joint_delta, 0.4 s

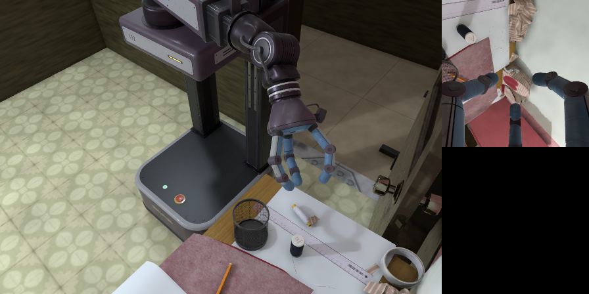R joints -76 29 13 -25 -44 33, 273 624 243, 45 63 -63, 37 51 78, 56, tips 0 -36 147, 31 18 146, -31 18 146. Torso joints 618. Camera 637 804 758, -46 -50 -73, -68 73 -7

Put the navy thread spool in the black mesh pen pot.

R500500500499501501501t500500500i500500500m500500500 T452
